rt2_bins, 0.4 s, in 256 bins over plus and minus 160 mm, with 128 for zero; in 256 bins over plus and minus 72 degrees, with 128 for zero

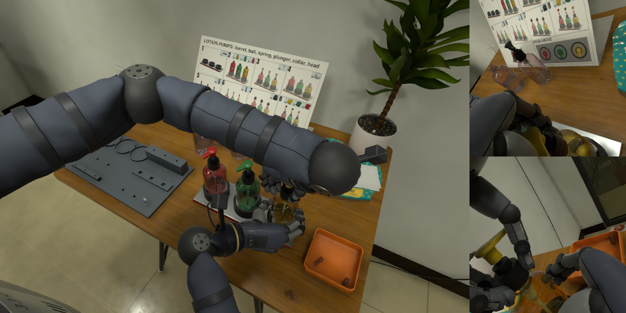R 506 -70 83, 94 7 -34, 8 -100 0, 53, tips 16 12 124, 23 80 125, 7 81 125, -10 43 56, -22 42 50. L 512 -70 143, 0 0 -100, -61 -79 0, 21, tips 16 -29 124, 21 -66 126, 4 -63 125, -13 -59 122, -28 -60 109. Base. Camera 174 -165 604, 57 39 -72, 56 -83 -1

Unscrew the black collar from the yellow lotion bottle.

0 128 128 128 128 128 128 153 128 128 128 128 128 128 128 128 128 128 128 128 128 128 128 128 128 132 128 128 132 238 128 128 128 128 128 128 128 128 128 128 128 128 128 128 128 128 128 128
